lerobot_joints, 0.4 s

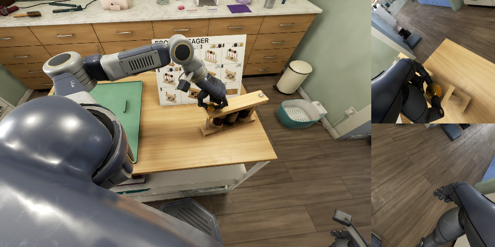R joints 35 -10 0 136 0 -100 0, 276 -328 889, -17 12 -98, 80 -56 -21, 96, tips 15 -12 123, 21 106 124, 4 106 125, -13 107 122, -28 104 102. L joints 62 85 -84 104 103 -63 -28, 446 161 1020, 0 0 -100, -40 92 0, 12, tips 18 -28 106, 17 -65 108, 7 -45 63, -10 -42 56, -22 -42 51. Torso joints 596. Base. Head 33 56. Camera 92 41 1446, 47 31 -83, 55 -83 0
{"right_j1.pos": 35.1, "right_j2.pos": -10.2, "right_j3.pos": 0.1, "right_j4.pos": 135.6, "right_j5.pos": 0.1, "right_j6.pos": -100.4, "right_j7.pos": 0.1, "right_grip.pos": 100, "right_thumb_x.pos": 14.9, "right_thumb_y.pos": -12.0, "right_thumb_z.pos": 123.1, "right_index_x.pos": 21.1, "right_index_y.pos": 105.6, "right_index_z.pos": 124.2, "right_middle_x.pos": 4.0, "right_middle_y.pos": 106.3, "right_middle_z.pos": 125.3, "right_ring_x.pos": -12.5, "right_ring_y.pos": 106.7, "right_ring_z.pos": 121.6, "right_little_x.pos": -28.1, "right_little_y.pos": 104.4, "right_little_z.pos": 102.2, "left_j1.pos": 62.0, "left_j2.pos": 85.1, "left_j3.pos": -83.9, "left_j4.pos": 104.1, "left_j5.pos": 103.1, "left_j6.pos": -63.5, "left_j7.pos": -27.5, "left_grip.pos": 12, "left_thumb_x.pos": 18.4, "left_thumb_y.pos": -27.9, "left_thumb_z.pos": 106.4, "left_index_x.pos": 17.4, "left_index_y.pos": -64.6, "left_index_z.pos": 108.2, "left_middle_x.pos": 6.5, "left_middle_y.pos": -44.6, "left_middle_z.pos": 62.8, "left_ring_x.pos": -9.8, "left_ring_y.pos": -41.9, "left_ring_z.pos": 56.1, "left_little_x.pos": -22.0, "left_little_y.pos": -41.6, "left_little_z.pos": 51.0, "t1.pos": 595.9, "forward.pos": 0.0, "left.pos": 0.0, "turn_left.pos": 0.0, "pan.pos": 33.5, "tilt.pos": 55.5}

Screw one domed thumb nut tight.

{"right_j1.pos": 35.1, "right_j2.pos": -10.3, "right_j3.pos": 0.1, "right_j4.pos": 135.7, "right_j5.pos": 0.1, "right_j6.pos": -100.3, "right_j7.pos": 0.1, "right_grip.pos": 100, "right_thumb_x.pos": 14.9, "right_thumb_y.pos": -12.0, "right_thumb_z.pos": 123.1, "right_index_x.pos": 21.1, "right_index_y.pos": 105.6, "right_index_z.pos": 124.3, "right_middle_x.pos": 3.9, "right_middle_y.pos": 106.3, "right_middle_z.pos": 125.3, "right_ring_x.pos": -12.6, "right_ring_y.pos": 106.7, "right_ring_z.pos": 121.6, "right_little_x.pos": -28.2, "right_little_y.pos": 104.3, "right_little_z.pos": 102.2, "left_j1.pos": 46.8, "left_j2.pos": 83.3, "left_j3.pos": -80.1, "left_j4.pos": 82.6, "left_j5.pos": 118.0, "left_j6.pos": -90.5, "left_j7.pos": -75.9, "left_grip.pos": 0, "left_thumb_x.pos": 17.4, "left_thumb_y.pos": -33.3, "left_thumb_z.pos": 103.7, "left_index_x.pos": 18.7, "left_index_y.pos": -56.9, "left_index_z.pos": 105.2, "left_middle_x.pos": 6.5, "left_middle_y.pos": -45.5, "left_middle_z.pos": 62.6, "left_ring_x.pos": -9.9, "left_ring_y.pos": -41.7, "left_ring_z.pos": 56.4, "left_little_x.pos": -21.8, "left_little_y.pos": -42.1, "left_little_z.pos": 50.6, "t1.pos": 596.2, "forward.pos": 0.1, "left.pos": 0.0, "turn_left.pos": 0.0, "pan.pos": 33.4, "tilt.pos": 55.5}
